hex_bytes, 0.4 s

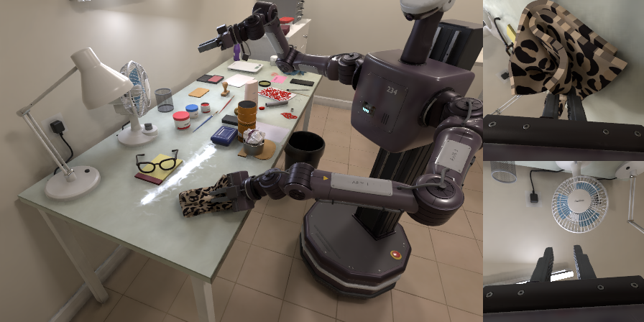R -147 275 1074, -94 34 0, 0 0 -100, 30. L -77 588 596, -82 51 28, 19 69 -70, 11. Camera 631, 0 60 80, 100 -1 0

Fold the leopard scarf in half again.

800800800800800800B96800800800800800800C4E
